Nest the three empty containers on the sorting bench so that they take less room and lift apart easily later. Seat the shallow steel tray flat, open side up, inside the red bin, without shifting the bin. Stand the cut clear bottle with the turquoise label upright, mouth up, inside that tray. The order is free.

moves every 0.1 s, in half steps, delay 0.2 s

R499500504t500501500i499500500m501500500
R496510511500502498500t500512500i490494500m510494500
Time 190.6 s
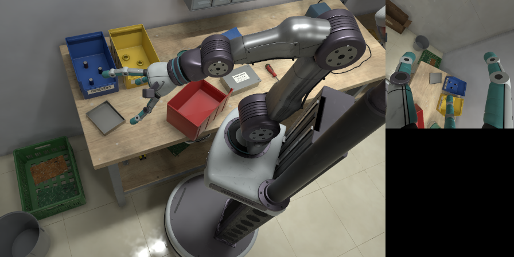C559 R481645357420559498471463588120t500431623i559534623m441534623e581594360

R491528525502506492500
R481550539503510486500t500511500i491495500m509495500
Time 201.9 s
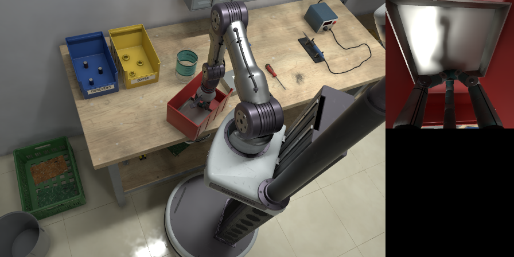C559 R544757428499600504462496593000t500496621i504502622m494504623e544643426

R500504500
hold
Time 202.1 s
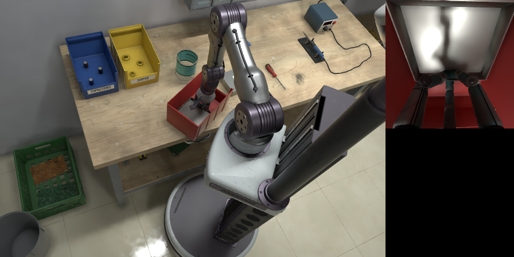C559 R544758428499600504462496593000t500496621i504502622m494504623e544644426

hold
R500502500t500512491i481489482m522487481
Rt500497498i498499495m505497494
R500500500t500486502i511506501m492505500
R500496500t500486503i513507502m489506501
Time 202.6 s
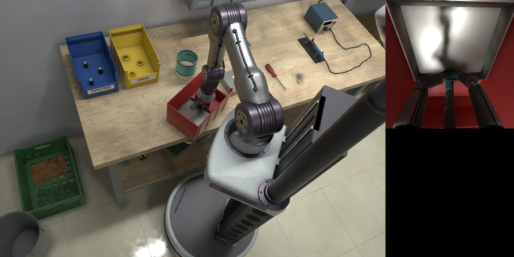C559 R544758428499600504462496593000t500495621i504502622m493504623e544644426

R500480500i513508503m489506501
R502462500t500495501i508504501m493504501
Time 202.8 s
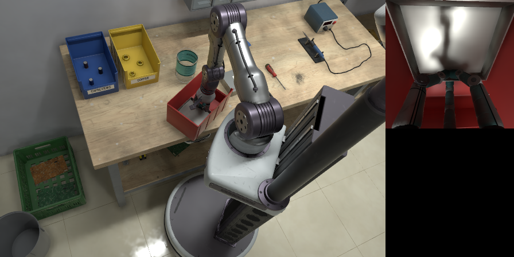C559 R544758428499600504462496593007t500489621i507504621m491505622e544643426

R502440500i503502500m498501500
R500422498
